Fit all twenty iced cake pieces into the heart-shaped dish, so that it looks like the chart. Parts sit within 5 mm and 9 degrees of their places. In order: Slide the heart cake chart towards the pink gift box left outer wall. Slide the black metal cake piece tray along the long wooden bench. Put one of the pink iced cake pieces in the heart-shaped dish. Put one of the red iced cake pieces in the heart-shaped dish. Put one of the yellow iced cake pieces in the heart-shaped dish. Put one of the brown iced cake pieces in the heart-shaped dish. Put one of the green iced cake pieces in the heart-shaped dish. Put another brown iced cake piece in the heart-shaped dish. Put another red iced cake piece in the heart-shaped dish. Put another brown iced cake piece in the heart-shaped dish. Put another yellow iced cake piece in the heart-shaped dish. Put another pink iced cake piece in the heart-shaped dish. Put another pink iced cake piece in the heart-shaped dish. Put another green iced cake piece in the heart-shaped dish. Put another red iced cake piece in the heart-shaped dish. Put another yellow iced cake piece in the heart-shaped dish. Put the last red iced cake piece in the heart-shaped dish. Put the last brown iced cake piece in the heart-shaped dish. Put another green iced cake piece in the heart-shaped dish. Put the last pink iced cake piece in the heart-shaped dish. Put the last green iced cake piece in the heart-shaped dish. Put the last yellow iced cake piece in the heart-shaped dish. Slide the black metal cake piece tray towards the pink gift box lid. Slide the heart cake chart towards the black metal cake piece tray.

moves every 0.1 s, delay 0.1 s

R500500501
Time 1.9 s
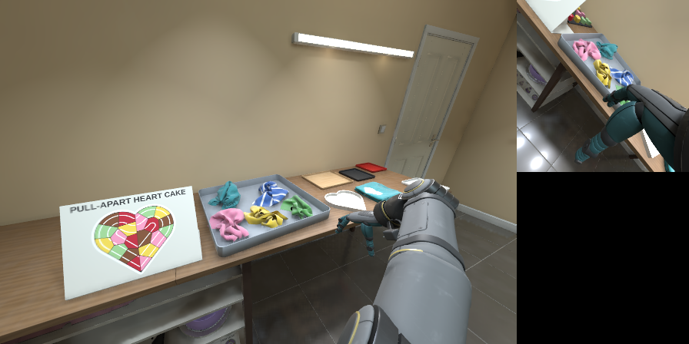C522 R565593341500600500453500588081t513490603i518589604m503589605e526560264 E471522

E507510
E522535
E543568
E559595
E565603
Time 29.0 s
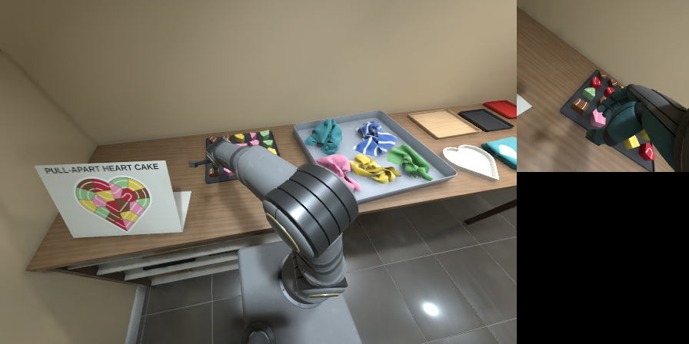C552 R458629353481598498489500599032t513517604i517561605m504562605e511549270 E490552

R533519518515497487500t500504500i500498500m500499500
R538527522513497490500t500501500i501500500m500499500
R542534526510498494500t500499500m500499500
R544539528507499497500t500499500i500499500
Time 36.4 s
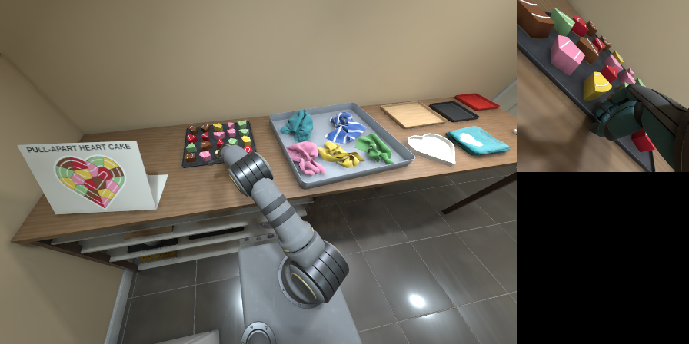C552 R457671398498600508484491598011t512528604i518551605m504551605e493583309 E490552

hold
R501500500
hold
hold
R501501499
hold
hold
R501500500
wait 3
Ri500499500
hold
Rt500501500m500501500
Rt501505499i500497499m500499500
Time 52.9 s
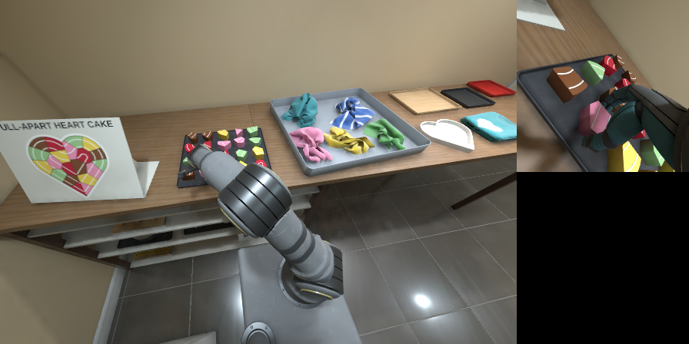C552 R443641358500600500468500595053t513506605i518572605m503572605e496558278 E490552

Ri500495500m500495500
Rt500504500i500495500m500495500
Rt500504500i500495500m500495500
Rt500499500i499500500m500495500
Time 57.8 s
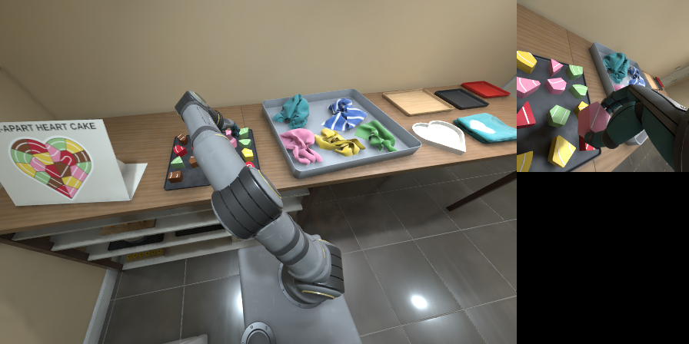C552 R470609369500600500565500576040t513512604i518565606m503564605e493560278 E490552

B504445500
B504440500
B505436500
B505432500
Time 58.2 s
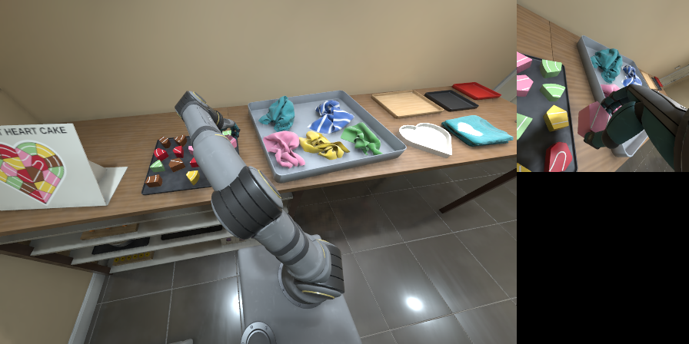C552 R470609369500600500565500576040t513512604i518565606m503564605e493560278 E490552

B505429500
B505427500
B505425500
B506423500
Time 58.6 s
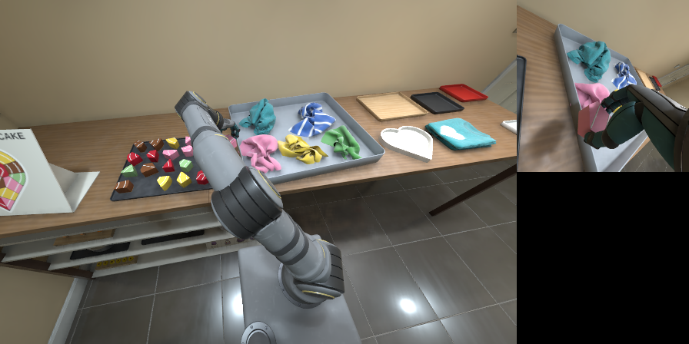C552 R470609369500600500565500576040t513512604i518565606m503564605e493560278 E490552

B506422499
B506422499
B506422500
B506423500
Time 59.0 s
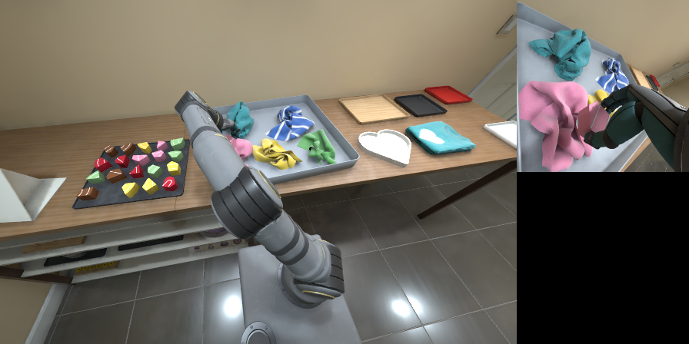C552 R470609369500600500565500576040t513512604i518565606m503564605e493560278 E490552

B505424500
B505427500
B505429500
B505433500
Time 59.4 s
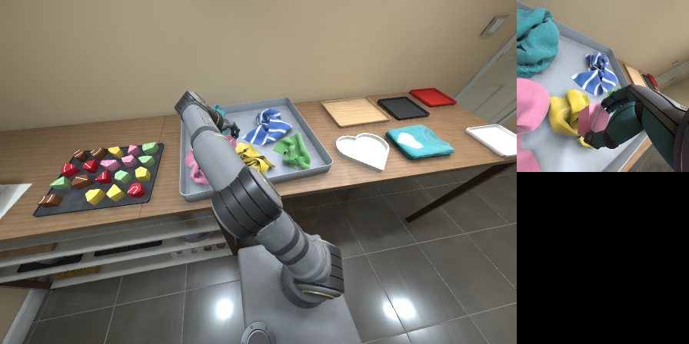C552 R469609369500600500565500576040t513512604i518565606m503564605e492560278 E490552

B505437500
B505441500
B504445500
B503450500
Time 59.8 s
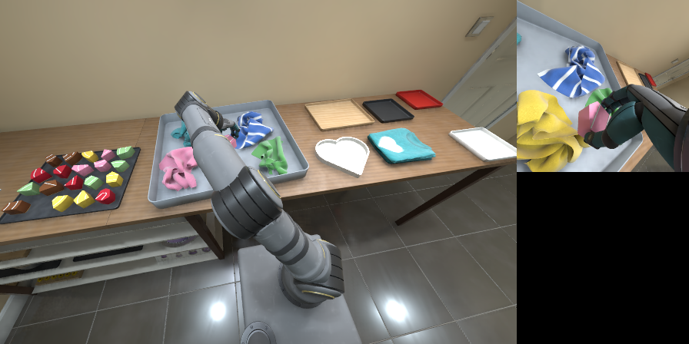C552 R469609369500600500565500576040t513512604i518565606m503564605e492560278 E490552

B503457500
B503463500
B503469500
B502474500
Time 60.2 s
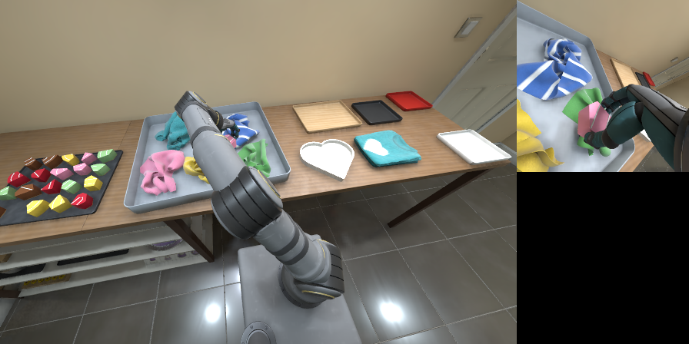C552 R469609369500600500565500576040t513512604i518565606m503564605e492560278 E490552

B501481500
B501488500
hold
hold
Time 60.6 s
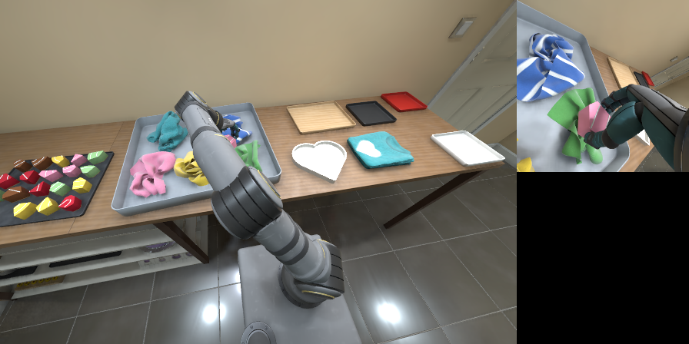C552 R469609369500600500565500576040t513512604i518565606m503564605e492560278 E490552

hold
hold
hold
R506500501
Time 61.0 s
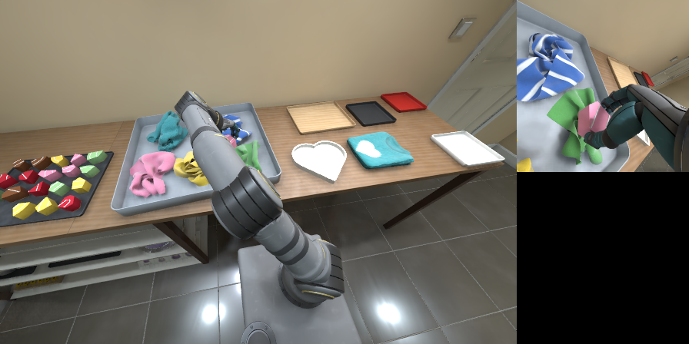C552 R470609369500600500565500576040t513512604i518565606m503564605e493560278 E490552

R512500501
R525500501
R538501502
R550501503
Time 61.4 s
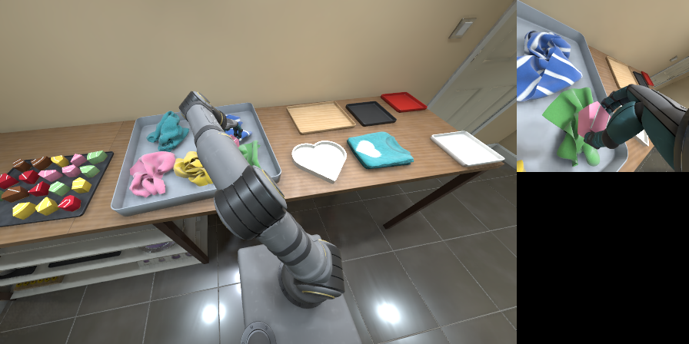C552 R474609369500600500565500576040t513512604i518565606m503564605e494559278 E490552

R559501503
R564501504
R566502504
R567502505
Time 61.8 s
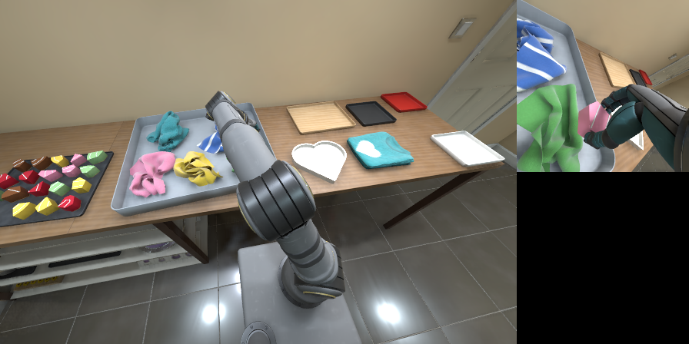C552 R491609370500600500565500576040t513512604i518565606m503564605e502553275 E490552

R567502505
R567501505
R567501504
R567501504
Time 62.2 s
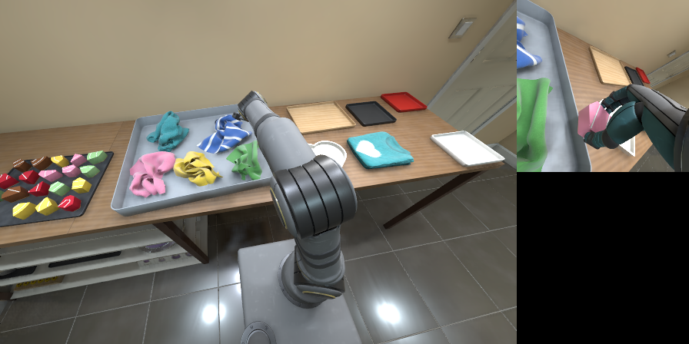C552 R511610371500600500565500576040t513512604i518565606m503564605e513549274 E490552

R567502504
R567502504
R567502504
R566501504
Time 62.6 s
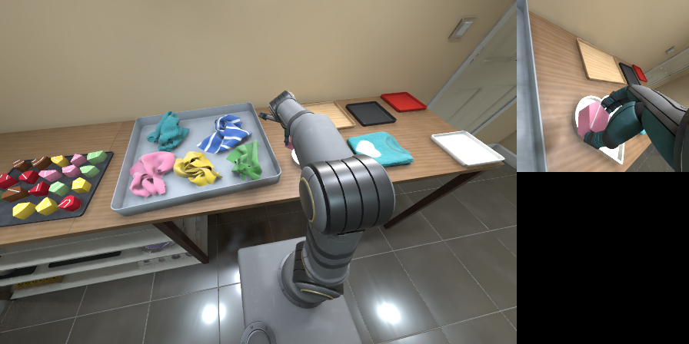C552 R531610372500600500565500576040t513512604i518565606m503564605e522547274 E490552

R566501504
R566502504
R566504505
R565509505
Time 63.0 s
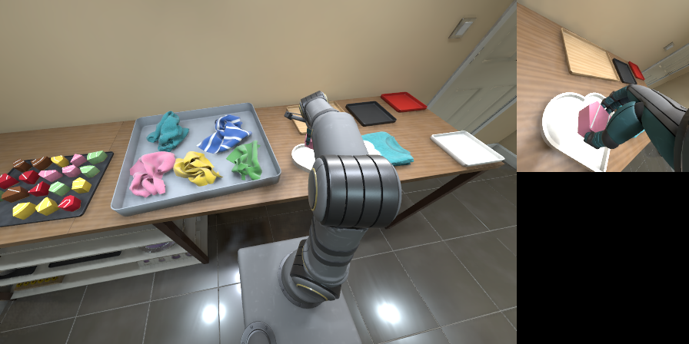C552 R551611372499600500565501576040t513512604i518565606m503564605e525547275 E490552

R565514506
R563520506
R561524506
R557526505
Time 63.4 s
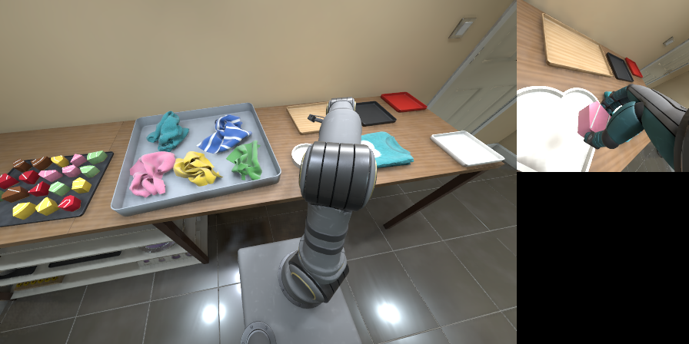C552 R571615374499600500565501576040t513512604i518565606m503564605e523549282 E490552

R550524504
R539520503
R528514502
R516508501
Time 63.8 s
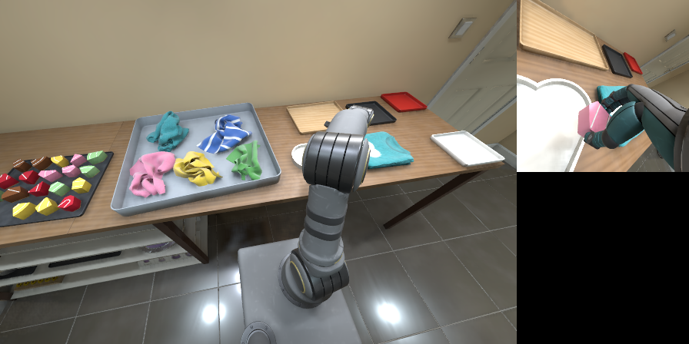C552 R585623375500600500565501576040t513512604i518565606m503564605e527552291 E490552

hold
hold
R501500500
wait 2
R499502500
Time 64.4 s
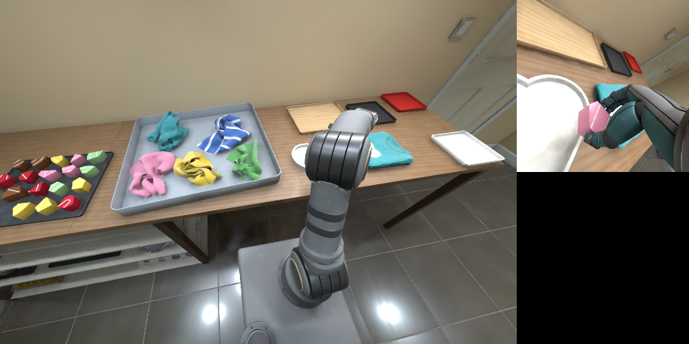C552 R588624375500600500565500576040t513512604i518565606m503564605e529553294 E490552

R497505500
R495511500501500500500
R492516499
R490522499
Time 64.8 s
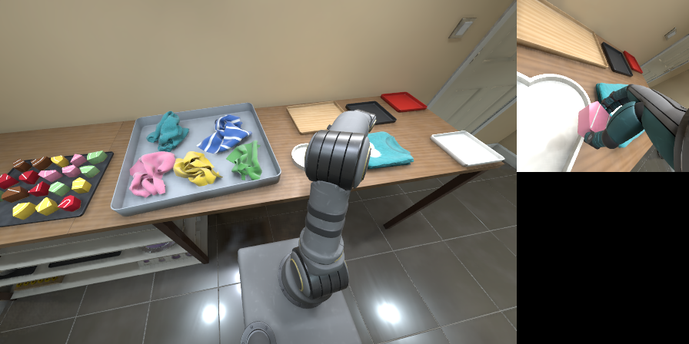C552 R588626375500600500565500576040t513512604i518565606m503564605e529553294 E490552

R489526499501501500500
R491528499
R494526500
R497521500
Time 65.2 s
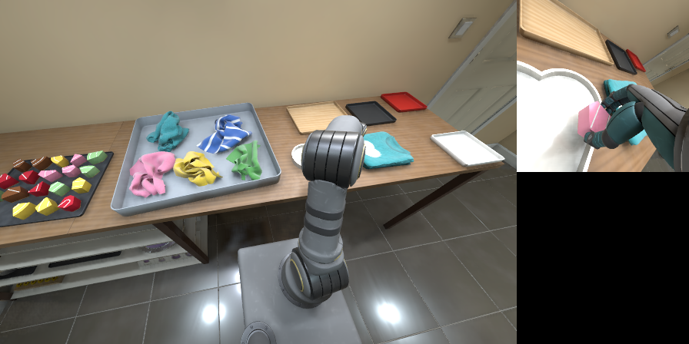C552 R584634375500600501566499575040t513512604i518565606m503564605e528554295 E490552

R499515500
R500509500
hold
hold
